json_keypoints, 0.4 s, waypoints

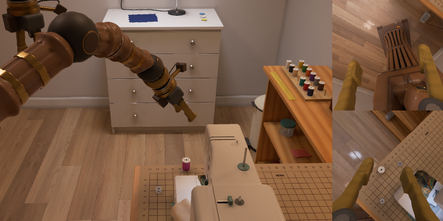R 708 -147 235, 56 -13 -82, -22 -98 0, 50. L 357 36 449, 0 0 -100, 0 -100 0, 100. Camera 8 -739 777, 62 60 -51, 69 -72 0
{"right": {"points": [641.1, -131.5, 333.3, 715.6, -112.6, 234.7, 700.2, -181.0, 234.9]}, "left": {"points": [357.2, 35.3, 568.9, 357.3, -24.2, 448.6, 357.1, 95.8, 449.1]}}

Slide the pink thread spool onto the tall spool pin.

{"right": {"points": [641.0, -132.0, 234.3, 715.6, -113.2, 135.7, 700.2, -181.6, 135.9]}, "left": {"points": [356.9, 35.3, 470.0, 357.1, -24.4, 349.8, 356.9, 95.6, 350.1]}}
